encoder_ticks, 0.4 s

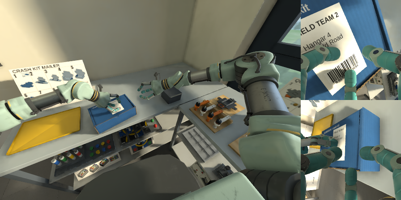R joints 108 44 -131 96 4 19 -102, 606 -121 1010, 40 78 -47, -21 -42 -88, 29, tips 0 -22 146, 20 11 146, -20 12 147. L joints 88 33 -94 90 -104 57 -23, 602 48 950, 26 -52 -81, 35 -73 58, 35, tips 0 26 147, 20 -13 146, -22 -14 146. Torso joints 365. Base. Head -17 42. Camera 106 -25 1406, 71 -22 -67, -30 -96 0
3273,2553,558,3139,2096,2266,886,29,0,-22,146,20,11,146,-20,12,147,3045,2420,974,3077,870,2697,1787,35,0,26,147,20,-13,146,-22,-14,146,365,0,0,2048,1853,2526

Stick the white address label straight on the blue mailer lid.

3272,2550,560,3141,2098,2261,888,29,0,-22,146,19,11,146,-20,12,147,3037,2417,971,3075,873,2697,1786,50,0,27,146,21,-23,147,-34,-22,150,365,0,0,2048,1853,2526
